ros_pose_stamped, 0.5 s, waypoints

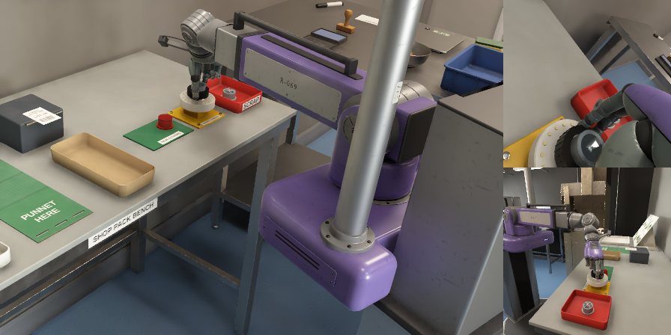R 673 -49 77, 1 1 -100, 64 -77 0, 46, tips 12 16 122, 25 76 123, 7 77 123, -8 28 65, -17 31 57. Base. Camera -555 883 776, 63 -59 -51, -63 -77 12
pose: {position: {x: 0.6730, y: -0.0490, z: 0.0770}, orientation: {x: -0.940, y: -0.340, z: -0.005, w: 0.002}}
gripper: {position: 0.0455}
thumb: {thumb_x: 0.0118, thumb_y: 0.0162, thumb_z: 0.1220}
index: {index_x: 0.0250, index_y: 0.0760, index_z: 0.1229}
middle: {middle_x: 0.0069, middle_y: 0.0774, middle_z: 0.1231}
ring: {ring_x: -0.0080, ring_y: 0.0280, ring_z: 0.0653}
little: {little_x: -0.0170, little_y: 0.0313, little_z: 0.0570}
base: {forward: 0.0000, left: 0.0000, turn_left: 0.000}

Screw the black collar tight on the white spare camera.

pose: {position: {x: 0.6723, y: -0.0492, z: 0.0757}, orientation: {x: -0.999, y: -0.041, z: 0.001, w: -0.002}}
gripper: {position: 0.0281}
thumb: {thumb_x: 0.0222, thumb_y: 0.0605, thumb_z: 0.1027}
index: {index_x: 0.0212, index_y: 0.0509, index_z: 0.1171}
middle: {middle_x: 0.0048, middle_y: 0.0489, middle_z: 0.1123}
ring: {ring_x: -0.0080, ring_y: 0.0290, ring_z: 0.0633}
little: {little_x: -0.0160, little_y: 0.0313, little_z: 0.0570}
base: {forward: 0.0000, left: 0.0001, turn_left: 0.000}
